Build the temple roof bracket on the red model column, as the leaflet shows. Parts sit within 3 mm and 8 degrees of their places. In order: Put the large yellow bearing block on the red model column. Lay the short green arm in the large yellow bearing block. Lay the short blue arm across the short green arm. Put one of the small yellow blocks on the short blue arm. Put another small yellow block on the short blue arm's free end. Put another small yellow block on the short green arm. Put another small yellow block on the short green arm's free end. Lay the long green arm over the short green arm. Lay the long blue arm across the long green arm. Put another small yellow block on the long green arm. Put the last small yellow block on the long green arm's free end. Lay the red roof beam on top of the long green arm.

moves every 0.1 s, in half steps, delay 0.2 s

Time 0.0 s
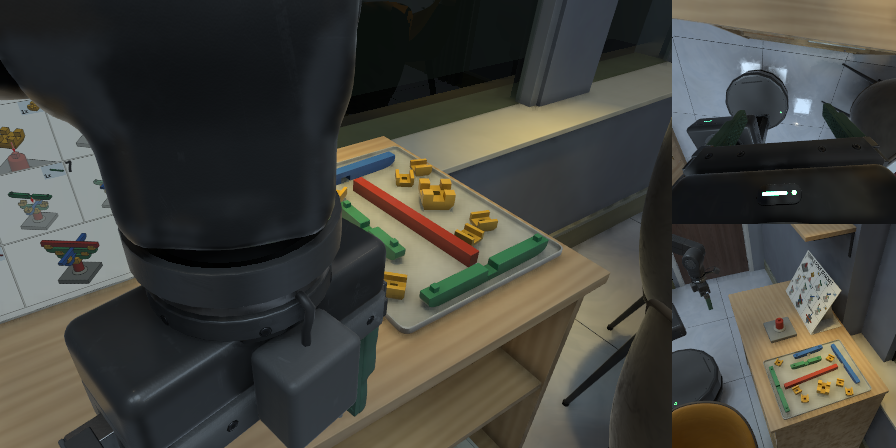C535 R489564284500600500571500571110e486459204

hold
B501497499
B503491497
R500500500 B507482494
B510472491
B513463489
B516456487
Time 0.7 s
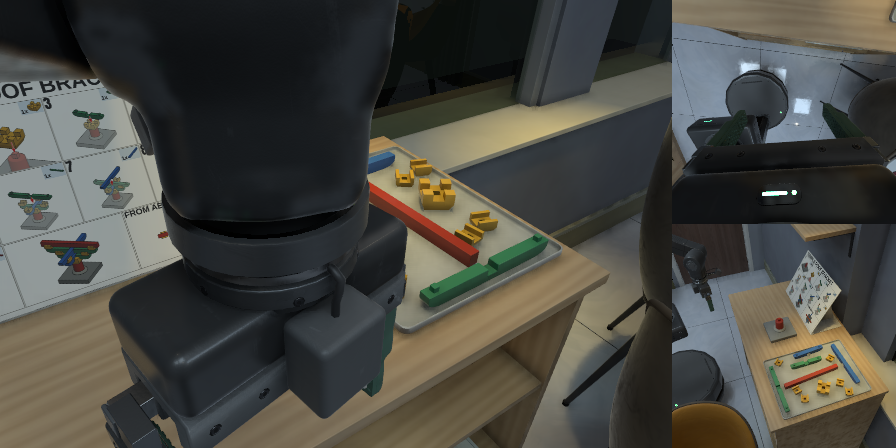C535 R494563291500600500572500570110e489459211

B518450484
B520444482
B521440481
B522437480
B523435480
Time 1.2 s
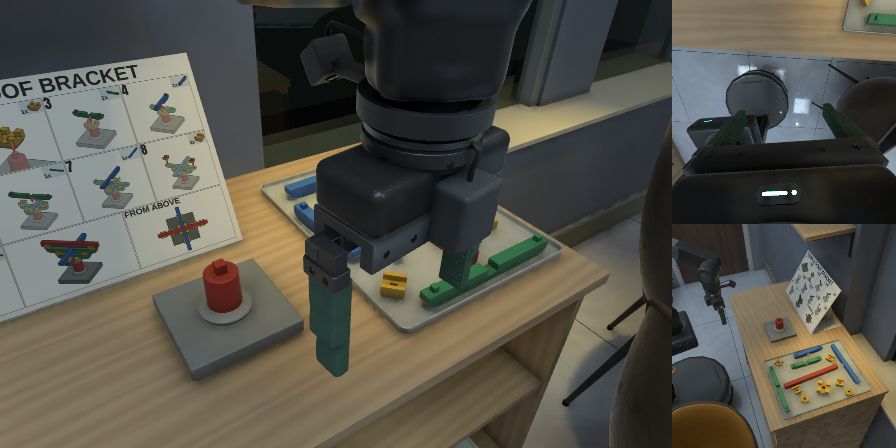C535 R514564318500600500576500565110e504459238

B523435480
B522437480
B521439481
B520443482
B518448484
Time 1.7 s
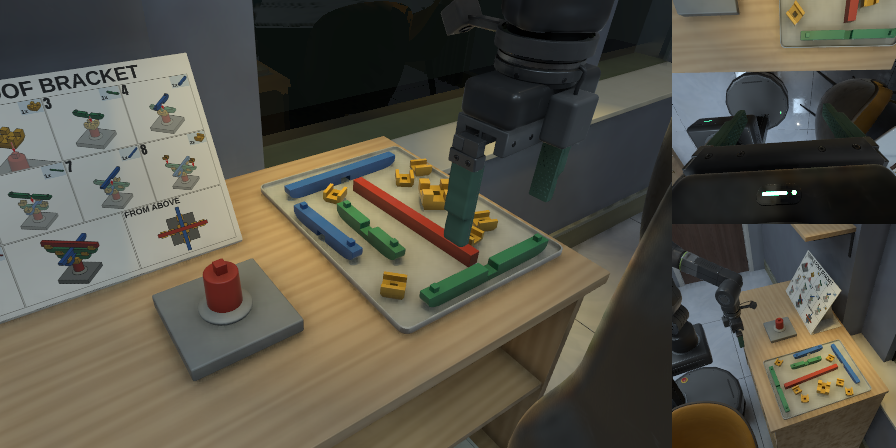C535 R541564349500600500580500559110e525459270

B516455486
B514463488
B511471490
B508479493
B504488497
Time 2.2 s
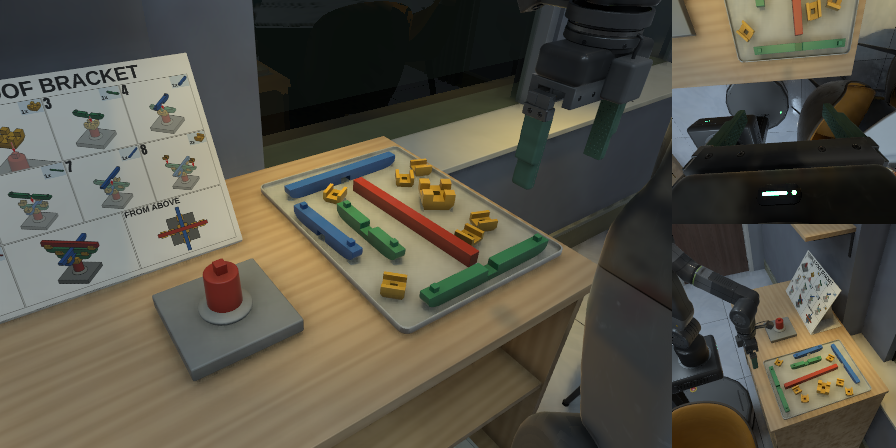C535 R560564369500600500583500555110e540459291

hold
hold
hold
hold
R497504508500502500460
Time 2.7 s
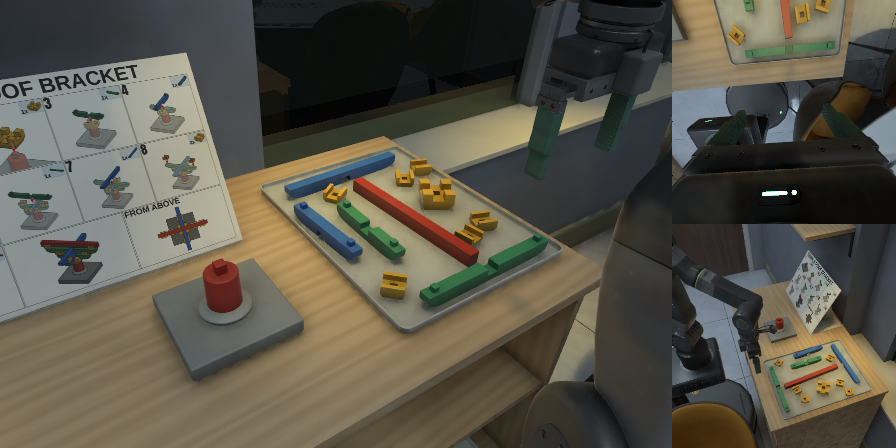C535 R562564371500600500584500555110e542459293

R492508517500504500460
R488516534500508500460
R486526550500514500500
R483536571500518500477
R479544583500520500500
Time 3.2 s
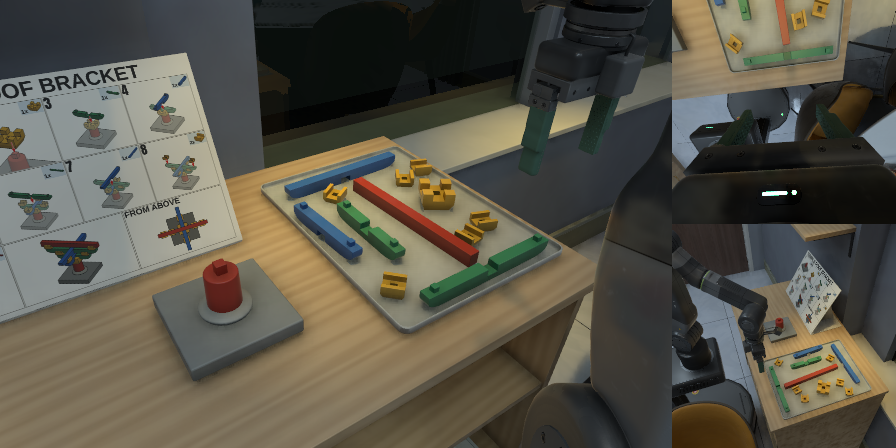C535 R560567378500600500587500549070e542461302

R475548588502522500500
R475548588502524500500
R475548590502524500500
R473548590502522500500
R475548590500522500500
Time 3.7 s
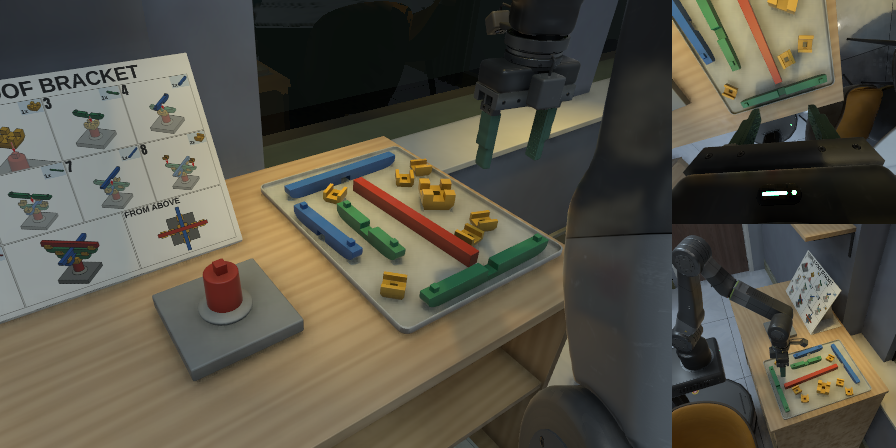C535 R554580402500600500595500530068e540469328

R475548590500524500500
R477548590502524502500
R477548590502522502500
R479550585502520500500
R480554577502518500500
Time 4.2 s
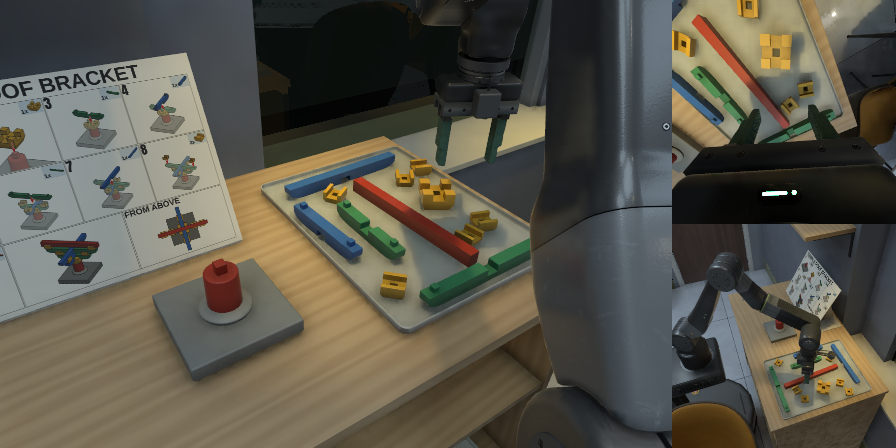C535 R547594428500600499600500509068e536484351

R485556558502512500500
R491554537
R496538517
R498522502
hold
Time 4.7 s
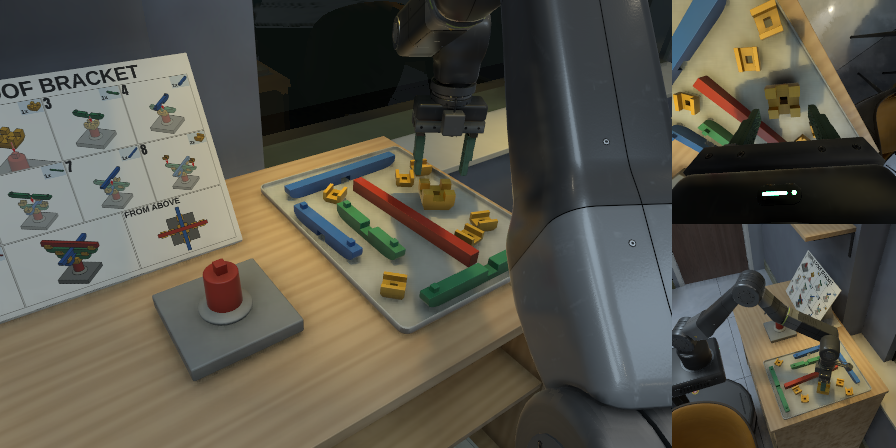C535 R544608442500600499600500500068e534498365

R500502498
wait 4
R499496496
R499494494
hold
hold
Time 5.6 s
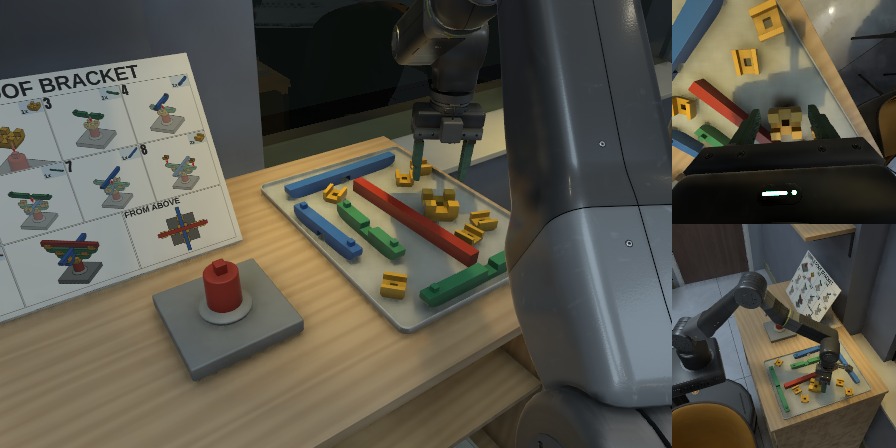C535 R544609442500600500600500500068e534498366

hold
R499500490
R499500480
R500498468500502500500
R499498460
R499498464500502502500
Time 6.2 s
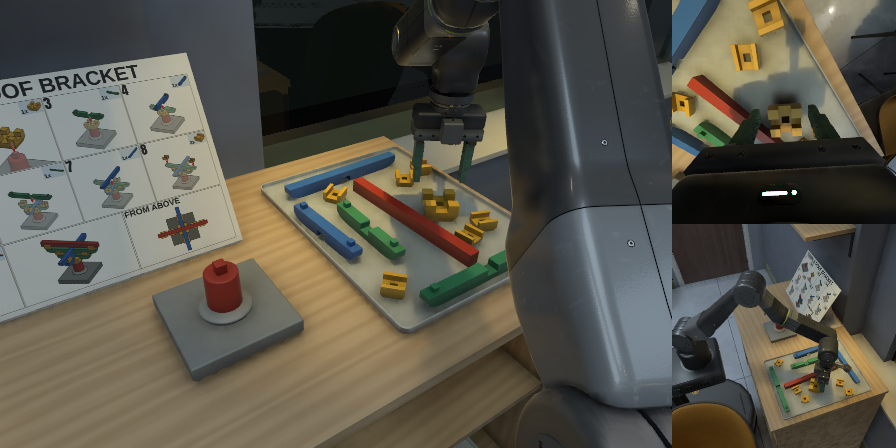C535 R544610439500600500600500500068e534496364

R501498476
R500498488
hold
hold
hold
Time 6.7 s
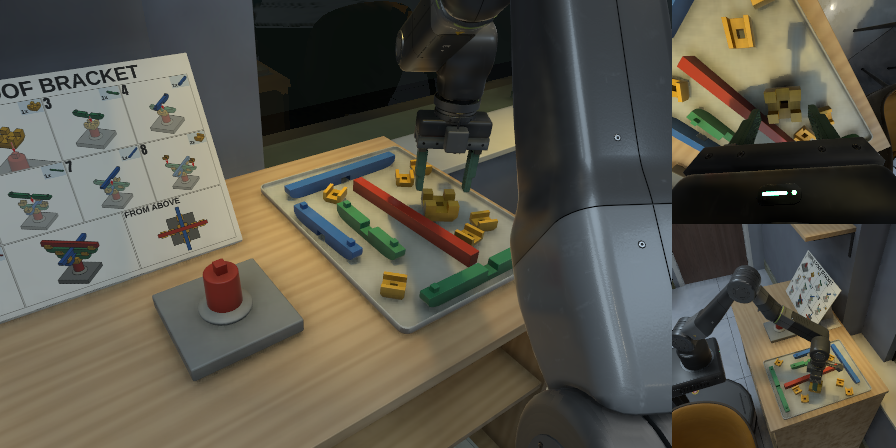C535 R544609433499600500600501498068e534493361

R500504498
R500512498
R500520498
R500526498
R498530498
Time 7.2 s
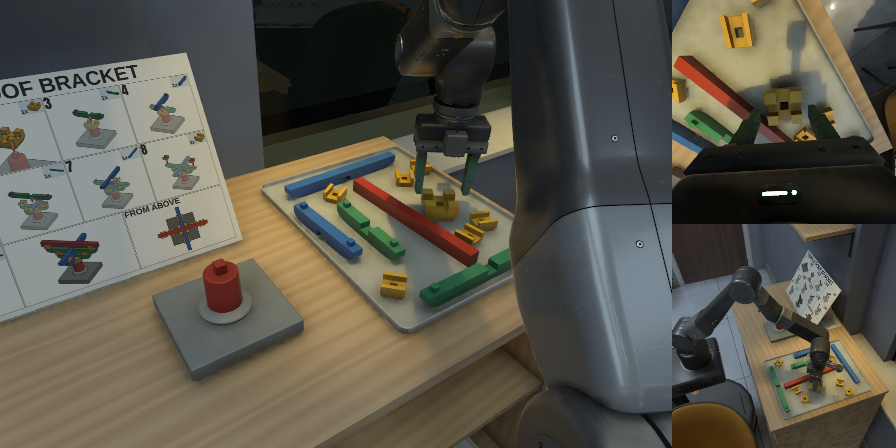C535 R544612433499600499600501498068e534494362

R498528498
R500522498
R499514496
hold
hold
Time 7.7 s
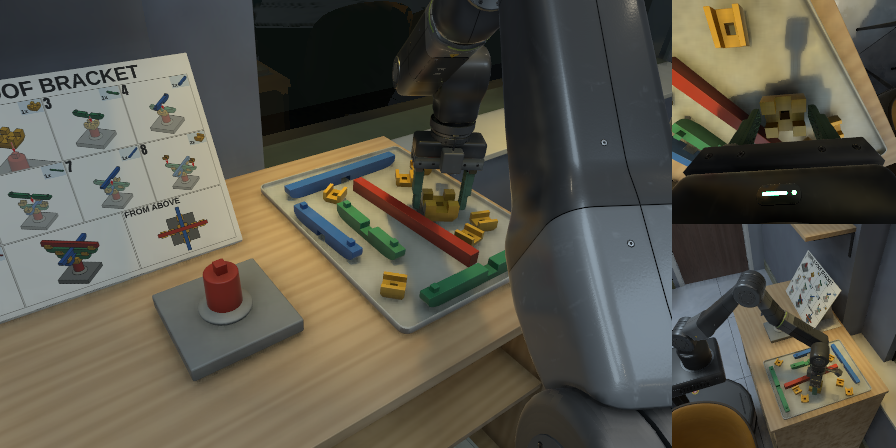C535 R544619433499600499600501498068e534498365

R500498498500500498477
hold
hold
hold
hold
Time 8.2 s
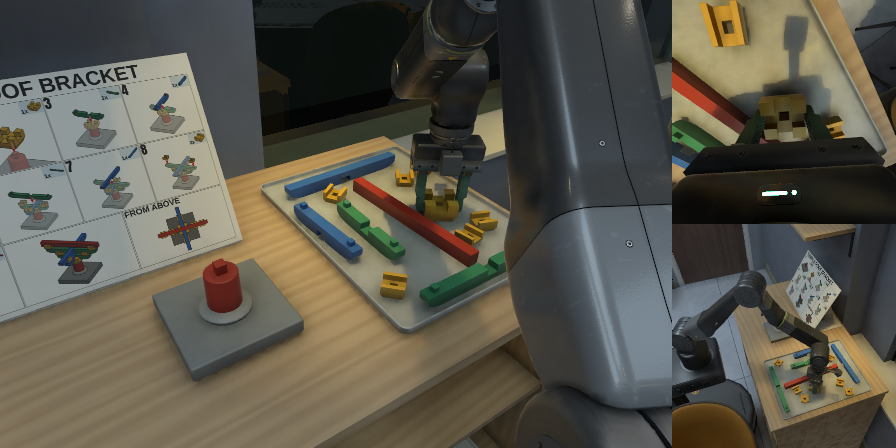C535 R544619433500600499600500498055e534498365

R500492498
R500486498
R500472498
R500462498
R500456498
R500458498
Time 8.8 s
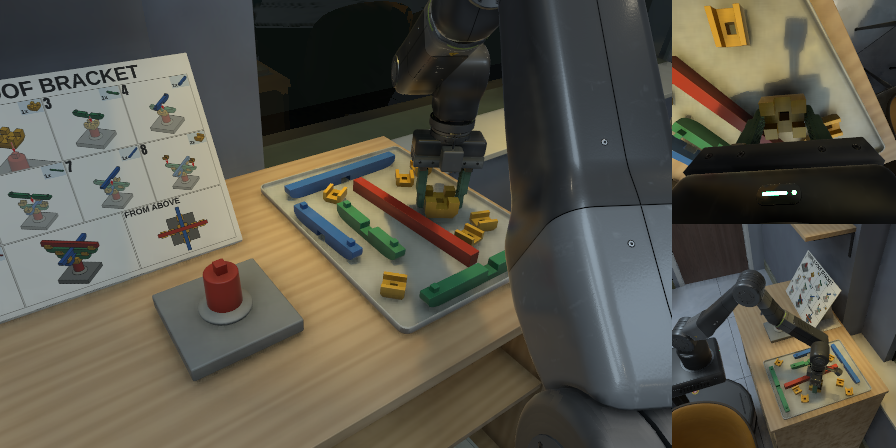C535 R544616433500600499600500498055e534495363

R500466498
R500478498
R500490498
hold
hold
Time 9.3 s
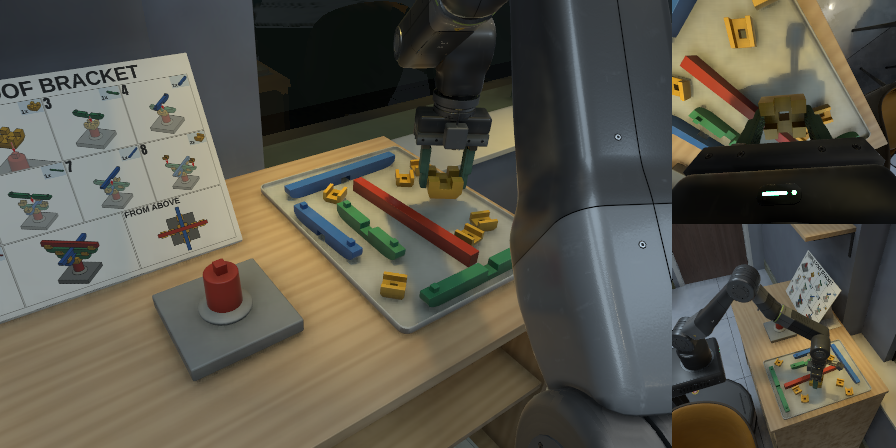C535 R544607433500600499600500498055e534492360

R493494493
R484490486500498500500
R469482476500494500500
R455476465500490500500
R439470451500486500500
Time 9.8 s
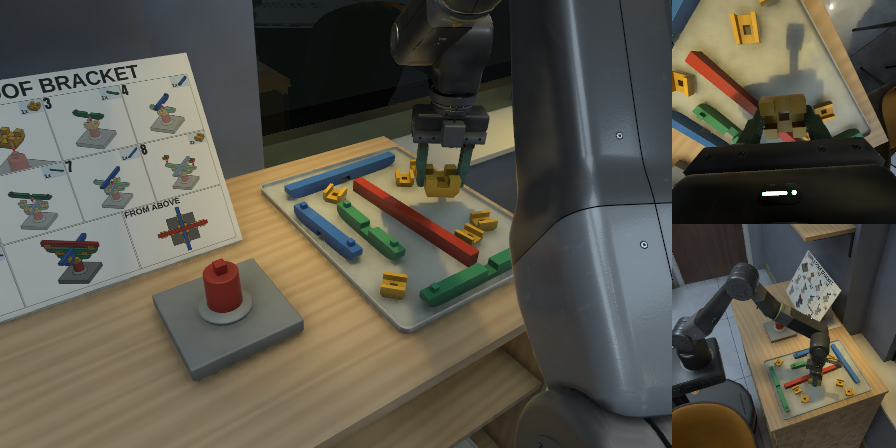C535 R540606430500600499600500500055e532490358

R430466441500484502500
R425464435500482502500
R425466435500482500500
R423468435500482500500
R421468436500482500500
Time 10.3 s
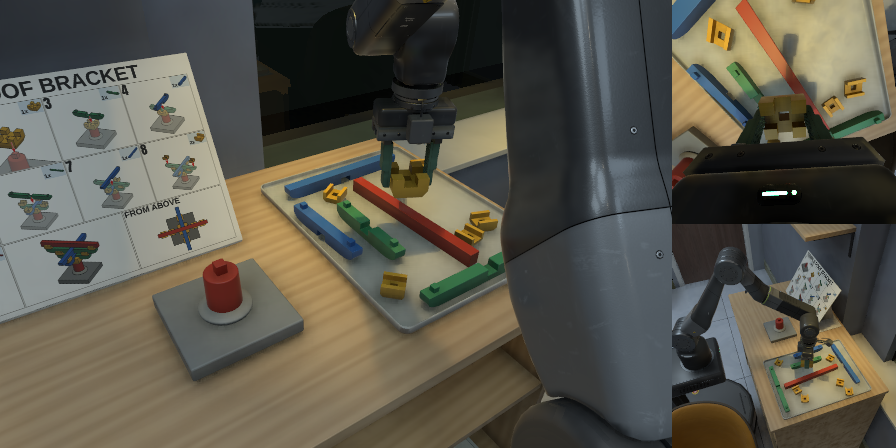C535 R522597415500600500599500515055e524479344

R423470435498482500500
R423474435498482500500
R421478434500482500500
R419482432500482502500
R419488432500482502500
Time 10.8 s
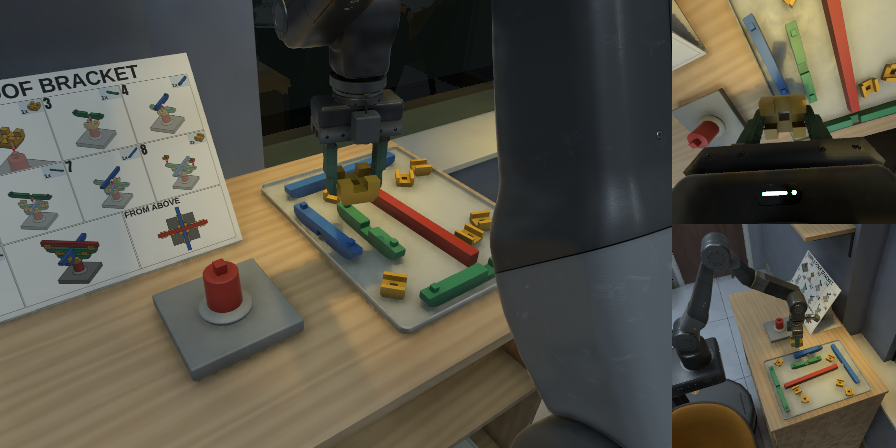C535 R500590398501600500595500532055e517472329

R419494434498482500500
R419498434498482500500
R419500432500482502500
R421502432500482502500
R425504435500484500500
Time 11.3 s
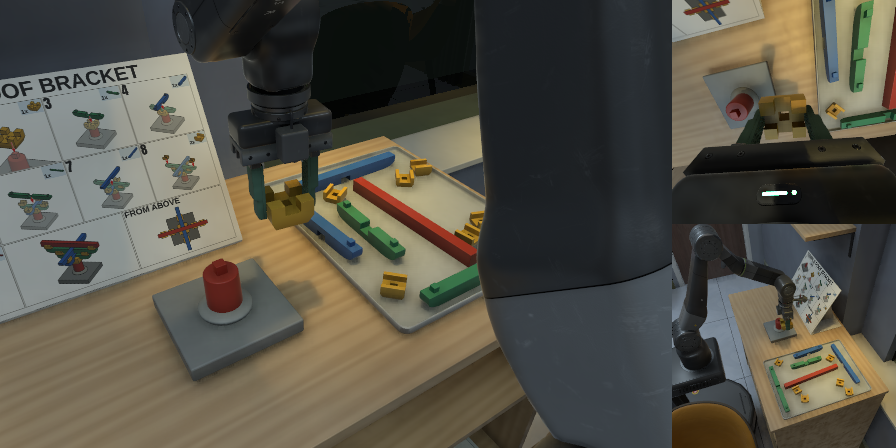C535 R478589380500600500588500548055e510470318

R439514449500490500500
R455522463498494502500
R477522481
R493518493
R500510500
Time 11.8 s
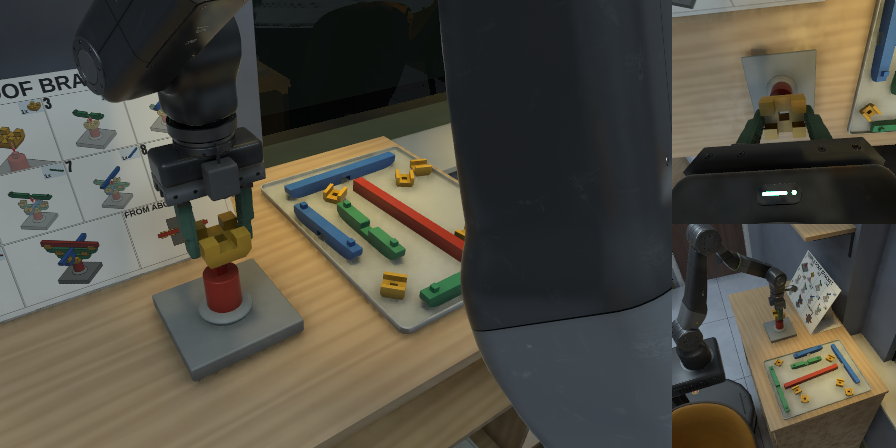C535 R463593368500600499583500555055e503471314

hold
hold
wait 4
R502500500
hold
hold
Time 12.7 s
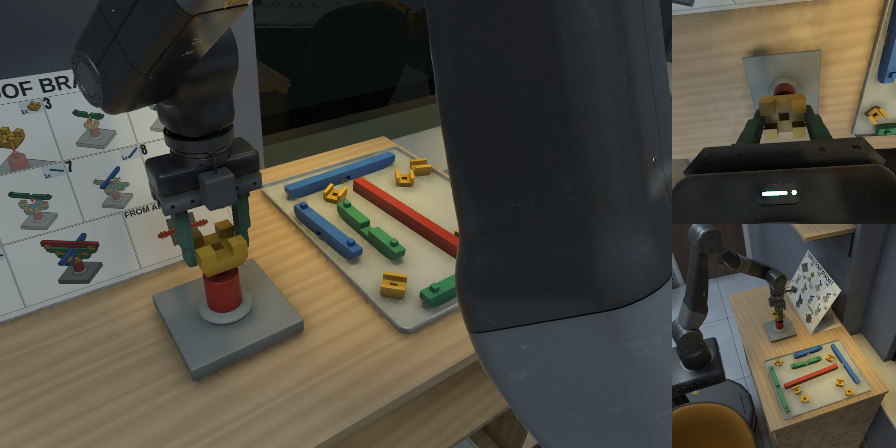C535 R463595368500600499583501555055e502471315

hold
R502500500502498500500
R502504502502498498500
R502508500
R502510500
R502512500
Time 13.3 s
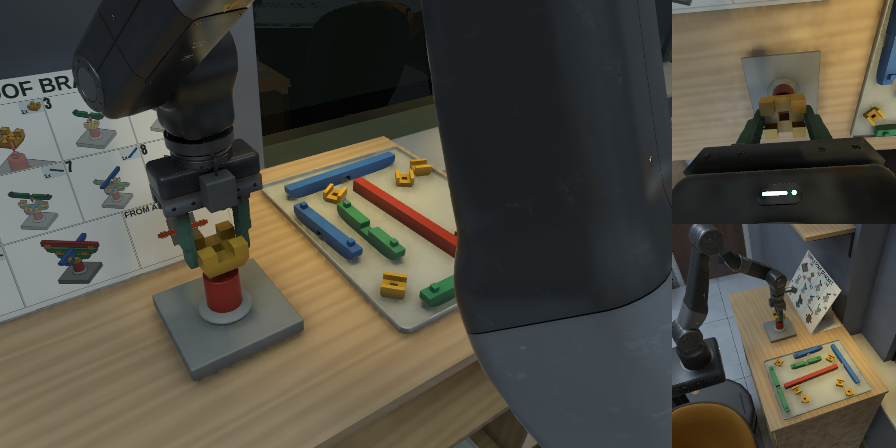C535 R463596368501600500583499556055e501472315

R502512500
R502510498
R502508498
R502506500
hold
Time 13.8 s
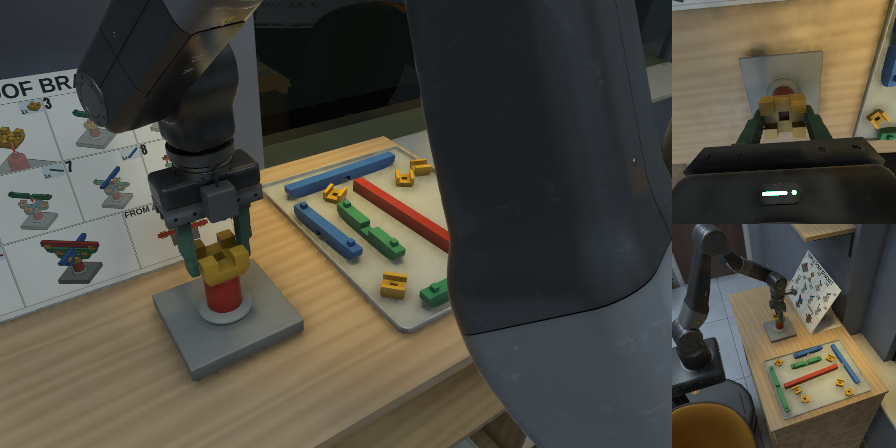C535 R463599368501600500583499556055e500473317

hold
R502502500500500500514
R502502500500500500510
hold
hold
R502494498
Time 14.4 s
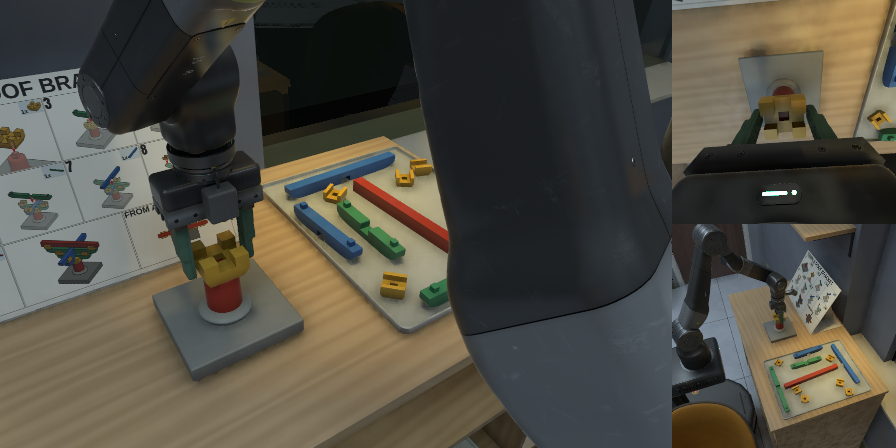C535 R463600369501600499583500556069e500473317

R502484498
R504468498
R504452499
R513452504500500500467
R528462516
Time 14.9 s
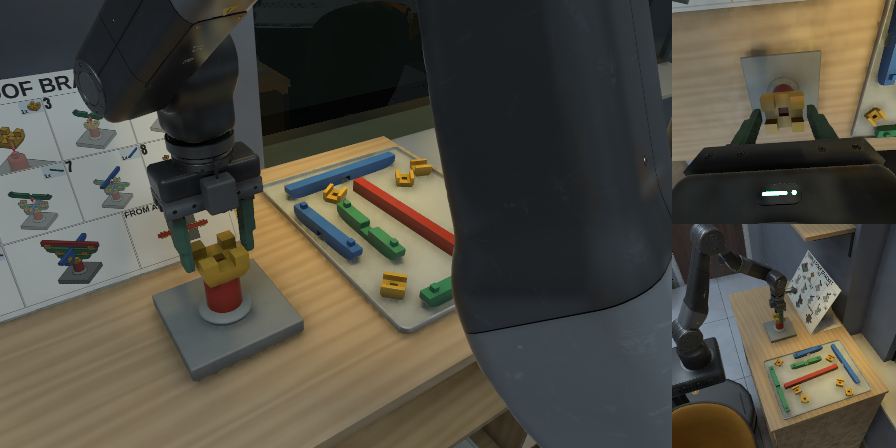C535 R463593368501600500583500556065e503471314

R547478534500502500500
R565490554
R579498564
R583506568
R583512568
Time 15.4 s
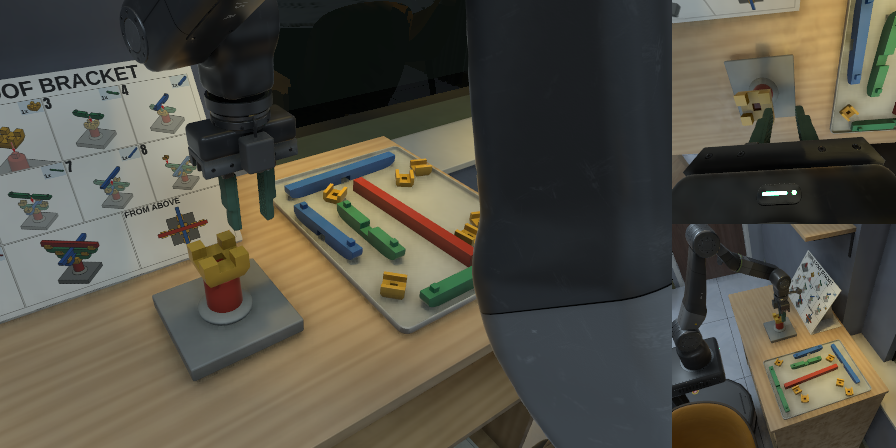C535 R477588380500600499583500556032e510469318

R583520566
R585526566500502500500
R585532568
R583540566
R581546564502500500500
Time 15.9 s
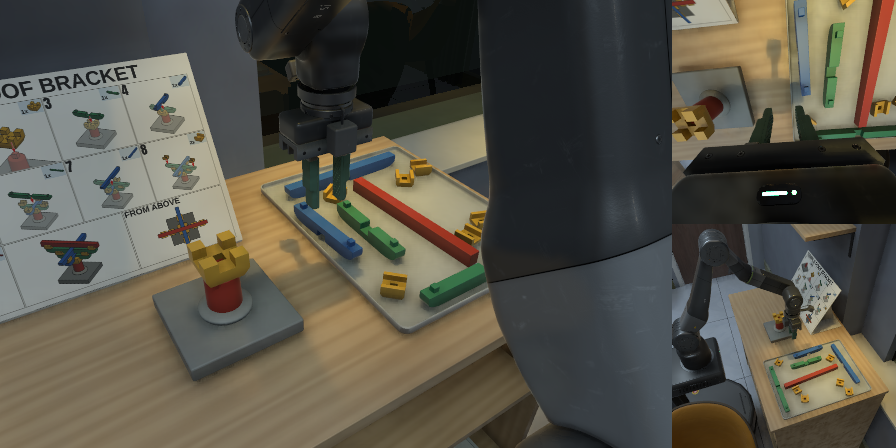C535 R500594398500600499584501555032e516474332

R569550554
R547552538
R527546521
R511532507
R502518498
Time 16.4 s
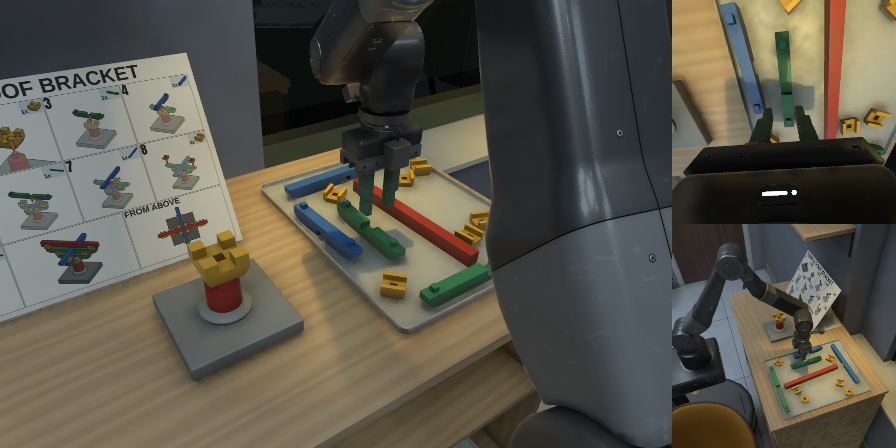C535 R515608411500600499584501555032e520483347

hold
R498500498
hold
hold
hold
hold
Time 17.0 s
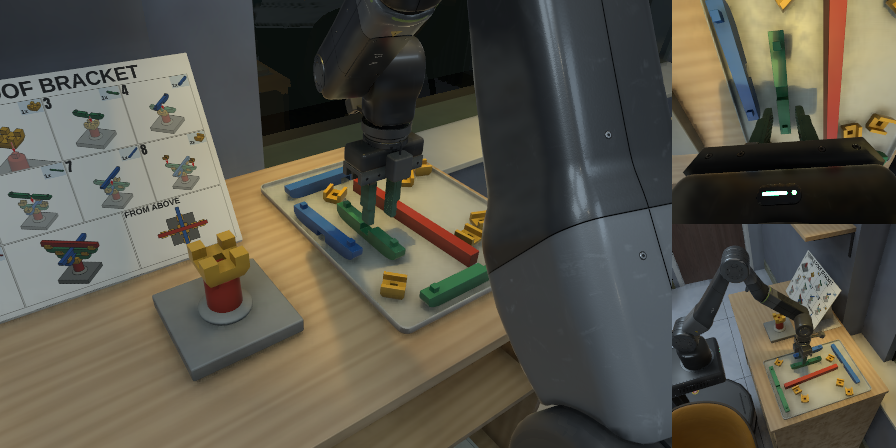C535 R516610411500600499584500555032e519484348

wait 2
R498506496
R498516496
R500526498
R500532498
R500530498
R500520498
R500508498
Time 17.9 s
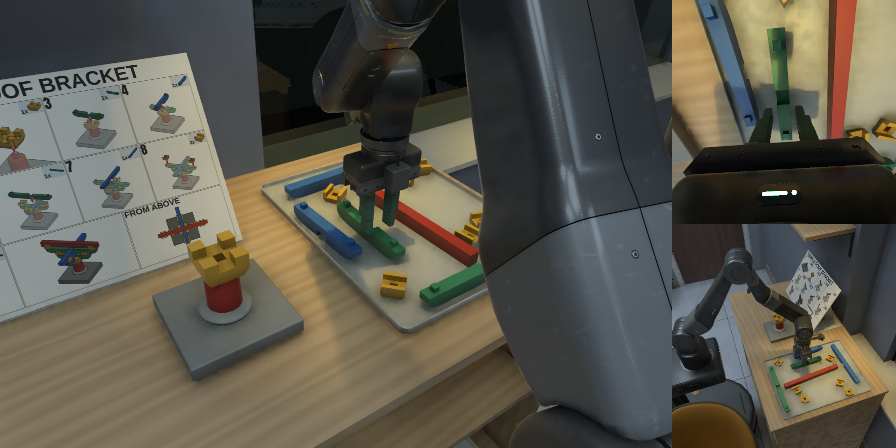C535 R515617411500600499584501555032e518487352

hold
hold
R500500498500500500478
hold
hold
hold
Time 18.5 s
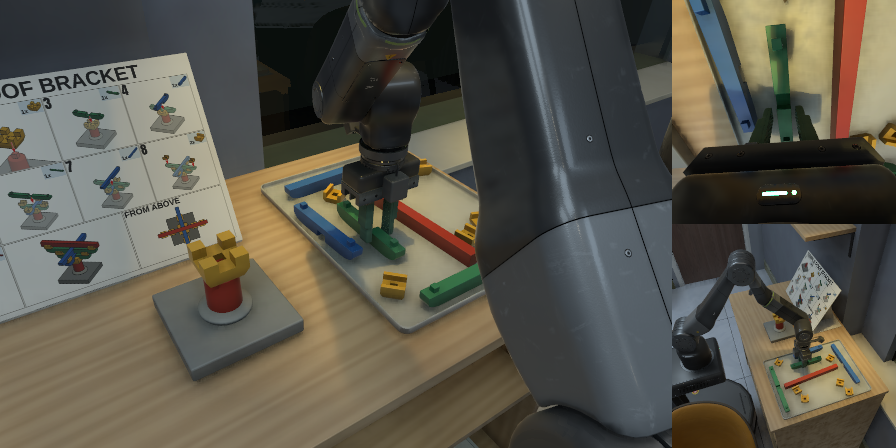C535 R515619411500600499584501555032e518488353

hold
hold
R500494498
R499488496
R499478496
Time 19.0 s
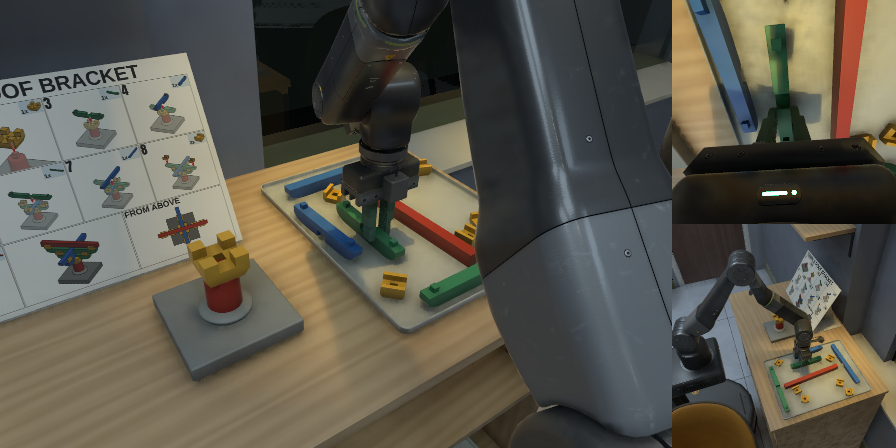C535 R515619411500600499584501555019e518488352

R500466498
R500458500
R500456500
R500464500
R500474498
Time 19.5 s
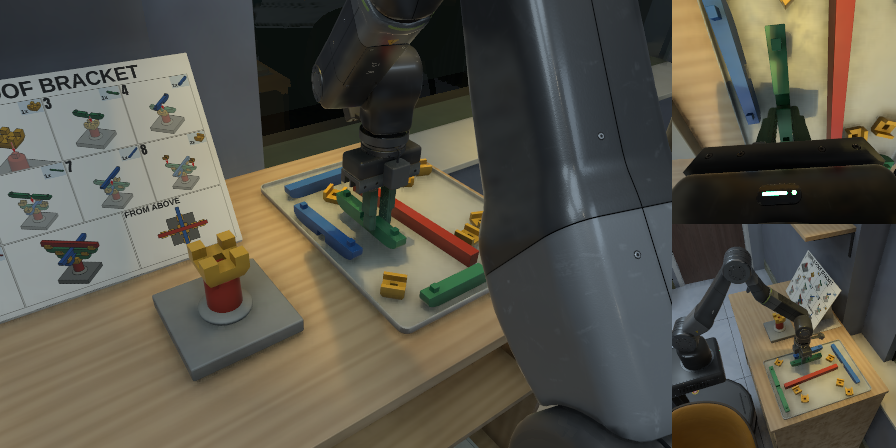C535 R515611411500600499584501555019e519484348

R500486498
hold
hold
hold
R495492493502494500500
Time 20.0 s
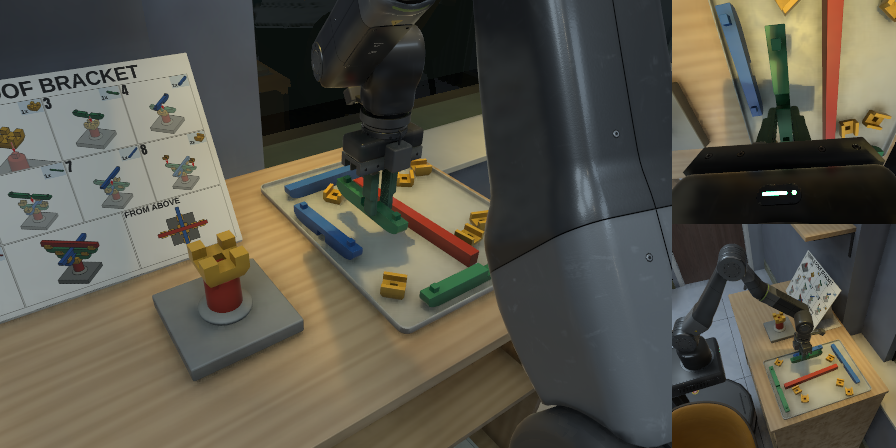C535 R515606411500600499584501555019e520482346

R490484485502486500500
R481472478500474500500
R473468475500466500500
R468464472500462500500
R468464470500462500500
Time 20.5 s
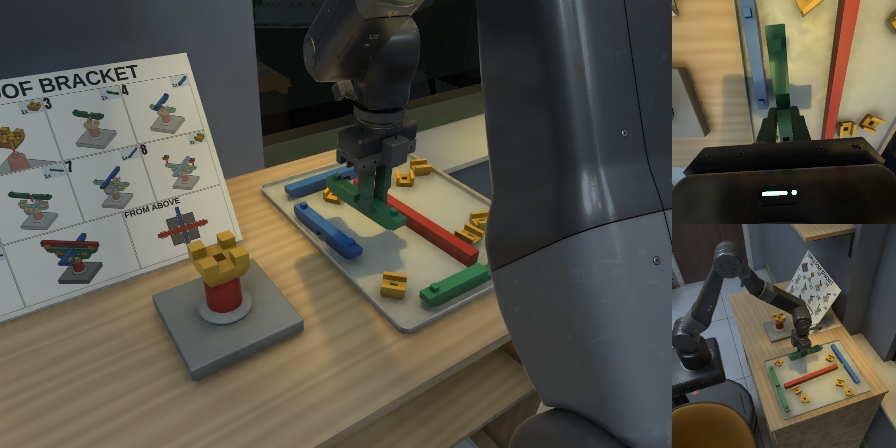C535 R511602407500600500573500569019e519479341

R468464472500462500500
R466466470500462500500
R464468468498462500500
R462468469498462500500
R462470471500462500500
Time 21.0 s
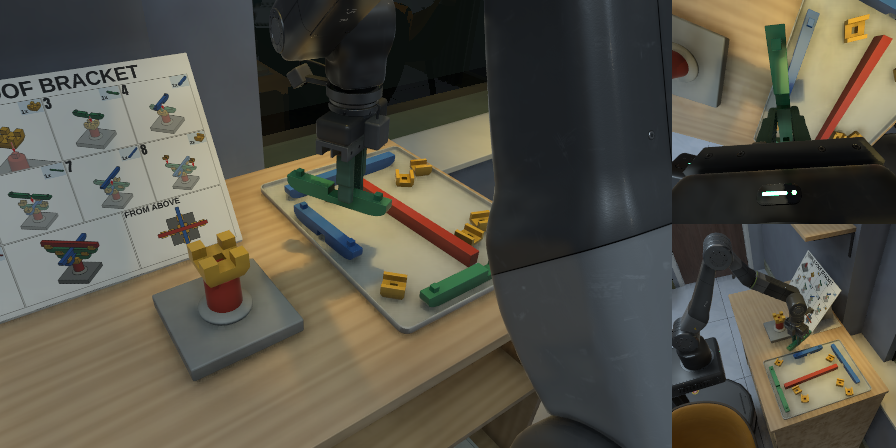C535 R502593399500600500543500590019e517473331

R464470468500462500500
R464472468500462502500
R461474467500462502500
R461478465500462500500
R461482463500462500500
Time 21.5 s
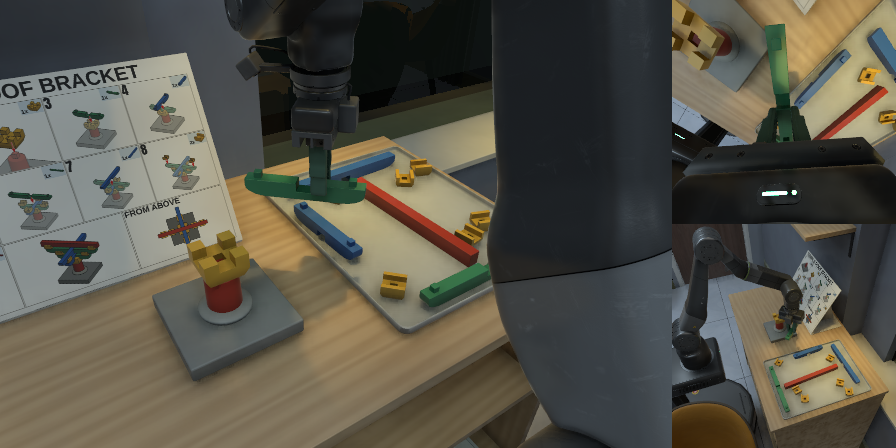C535 R491585391500600500509500600019e516470322

R459486463500462500500
R457492463500460500500
R457496463500462500500
R457498463500462502500
R457500463500462502500
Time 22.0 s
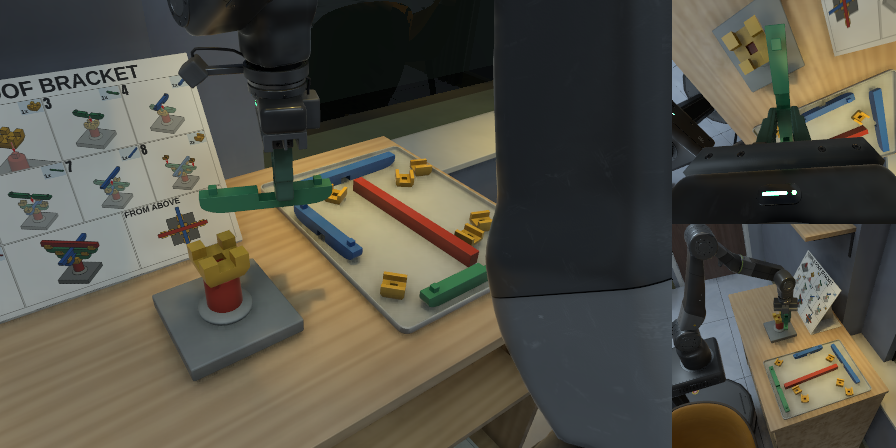C535 R480582381501600500472500596019e513468316

R459504465500464500500
R461512467500470500500
R466520470500480500500
R479522479500490500500
R491520491
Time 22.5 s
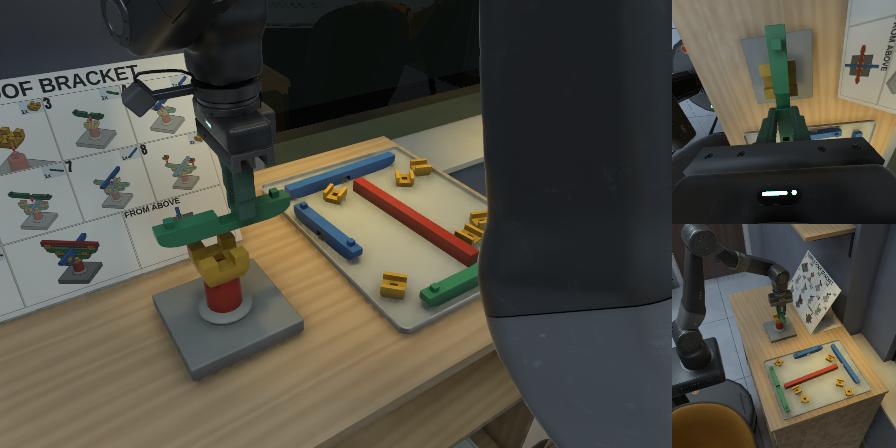C535 R469585372501600501445500584019e509468313

hold
R502502500
R504498499500500502500
hold
hold
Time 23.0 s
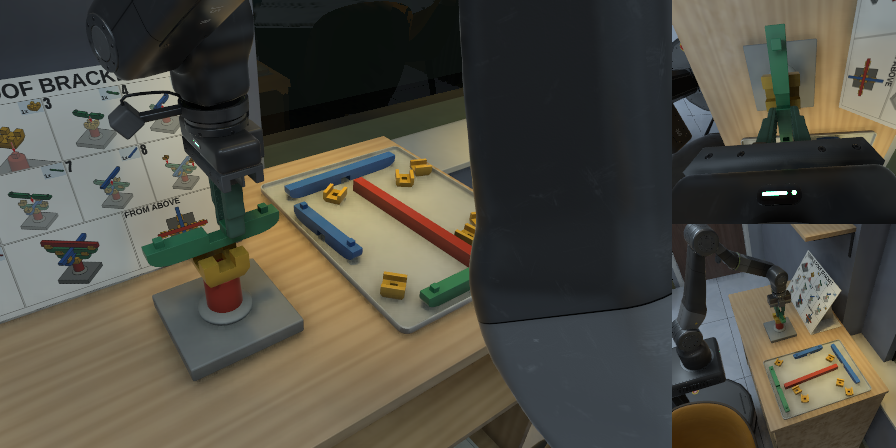C535 R467588371500600501444500583019e507469313

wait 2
R500502498
R500506498
R502510498
R502512498
R502512498
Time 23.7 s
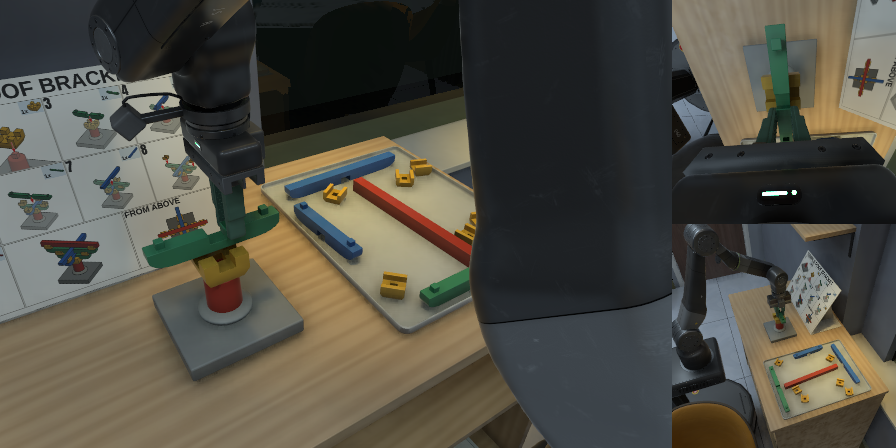C535 R467589371500600501444500583019e507469314

R500512498500502500500
R502510498
R502510498
hold
hold
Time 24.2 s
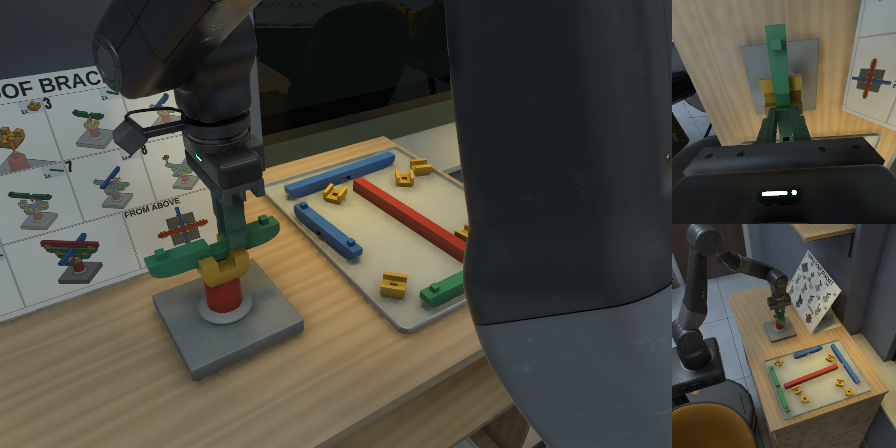C535 R467593371500600500445500583019e505471315

hold
R502500498500500500514
R502500498500500500510
hold
hold
R502494500
